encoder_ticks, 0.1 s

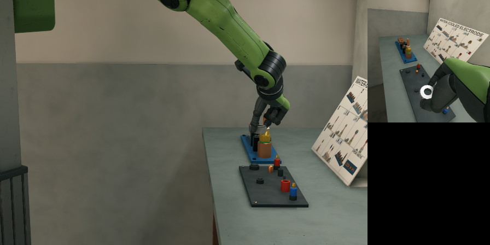R joints -49 85 62 40 109, 330 -589 204, 7 42 -90, 98 -19 -1, 17, tips 15 25 124, 14 69 125, 7 45 62, -10 43 55. Torso joints 914. Base. Camera -1089 -1291 560, 81 54 -22, 55 -83 1
1487,3014,2759,2509,3294,17,15,25,124,14,69,125,7,45,62,-10,43,55,914,0,0,2048

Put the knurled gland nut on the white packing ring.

1487,3015,2761,2504,3296,2,17,51,116,19,42,117,7,46,62,-10,43,55,914,2,0,2049
